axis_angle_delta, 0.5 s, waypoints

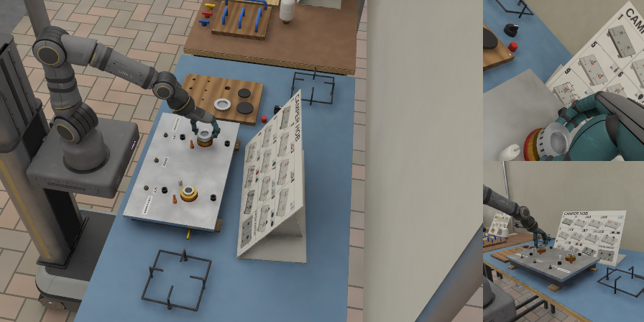R 444 67 80, 1 0 -100, 100 0 1, 38, tips 13 13 104, 20 63 105, 5 64 105. Base. Camera 713 -1008 1229, -9 65 -76, 98 17 3

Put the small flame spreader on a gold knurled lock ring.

position: -0.1 -0.1 0.0; rotation: -0.33 0.94 0.00 0.2; gripper: 4.7; thumb: 0.0 -0.6 0.0; index: 0.0 0.6 0.0; middle: 0.0 0.5 0.0
